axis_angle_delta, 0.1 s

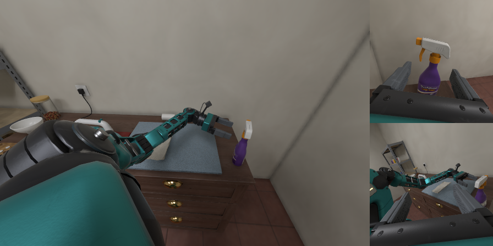R 346 -53 386, -5 99 -10, 99 4 -14, 94. L 563 278 176, 44 -88 -17, -89 -45 0, 87. Camera 98 67 532, 54 62 -56, 75 -66 0

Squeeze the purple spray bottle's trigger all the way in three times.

right position: 0.0 0.0 0.0
left position: 1.6 -2.6 -0.5; rotation: -0.04 0.11 -0.99 0.4; gripper: 8.2
